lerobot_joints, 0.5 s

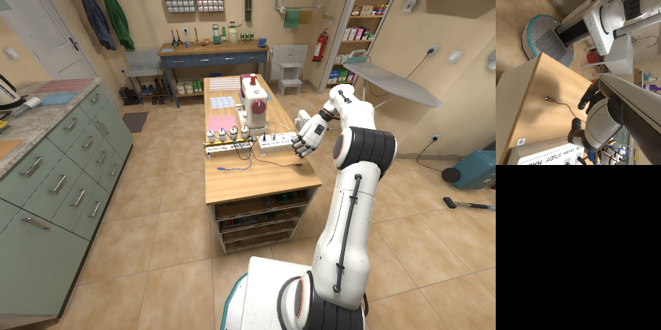R joints 9 44 59 -111 -124 32, 698 16 115, 34 44 -83, -94 21 -27, 12, tips 25 43 155, 25 90 156, 9 61 105, -14 57 94, -30 56 85. Torso joints 480. Camera 21 168 686, 67 11 -74, 16 -99 0
{"j1.pos": 9.0, "j2.pos": 44.5, "j3.pos": 58.8, "j4.pos": -111.2, "j5.pos": -123.7, "j6.pos": 31.7, "grip.pos": 9, "thumb_x.pos": 24.5, "thumb_y.pos": 42.7, "thumb_z.pos": 154.7, "index_x.pos": 24.7, "index_y.pos": 90.5, "index_z.pos": 156.3, "middle_x.pos": 9.3, "middle_y.pos": 61.4, "middle_z.pos": 105.5, "ring_x.pos": -14.0, "ring_y.pos": 57.2, "ring_z.pos": 93.8, "little_x.pos": -30.0, "little_y.pos": 55.8, "little_z.pos": 84.5, "t1.pos": 480.0}

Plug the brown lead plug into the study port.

{"j1.pos": 3.3, "j2.pos": 48.5, "j3.pos": 53.2, "j4.pos": -122.6, "j5.pos": -130.2, "j6.pos": 39.5, "grip.pos": 9, "thumb_x.pos": 24.6, "thumb_y.pos": 42.8, "thumb_z.pos": 154.7, "index_x.pos": 24.7, "index_y.pos": 90.3, "index_z.pos": 156.2, "middle_x.pos": 9.2, "middle_y.pos": 61.6, "middle_z.pos": 105.7, "ring_x.pos": -14.0, "ring_y.pos": 57.2, "ring_z.pos": 93.9, "little_x.pos": -29.7, "little_y.pos": 55.8, "little_z.pos": 84.6, "t1.pos": 480.0}
